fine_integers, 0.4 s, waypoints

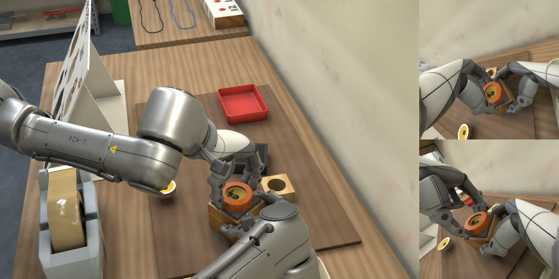R 574 108 50, -36 79 -50, 91 41 0, 66, tips 12 10 134, 25 91 135, 6 92 135, -11 92 131. L 568 120 98, 0 0 -100, -91 -42 0, 54, tips 13 -15 134, 26 -86 136, 6 -85 136, -11 -46 60. Base. Camera 341 -431 668, 25 75 -61, 93 -35 -5
57362,10757,5026,-11748,-18220,-6798,6560,1191,974,13378,2475,9122,13514,649,9185,13526,-1075,9203,13127,56758,11973,9832,26489,-16859,88,5438,1270,-1479,13410,2609,-8560,13590,580,-8512,13576,-1078,-4635,6024,0,0,0

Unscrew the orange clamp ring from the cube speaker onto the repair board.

57302,10725,4671,-11774,-18243,-6783,5068,1489,5465,12278,2276,6505,13118,645,7801,13315,-1083,8597,13042,56887,11862,9844,21908,-22527,45,6587,1169,-823,13360,2612,-9269,13547,625,-9246,13528,-1078,-4485,6324,2,13,6
